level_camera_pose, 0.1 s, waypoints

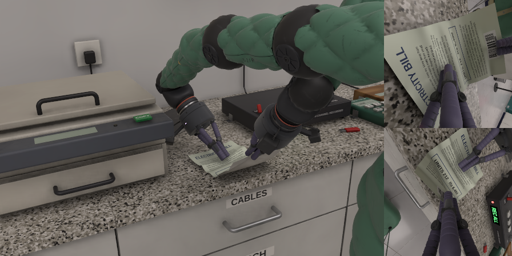R 124 389 792, -33 76 55, -46 -64 61, 5. L 61 435 878, 54 68 -50, 50 -73 -47, 2. Camera 454, -2 38 93, 100 4 0
R531597448467576555454436561005 L515609470554568450550427453002

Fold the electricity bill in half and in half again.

R531597448466576556454435561020 L515609469554569451550427453000
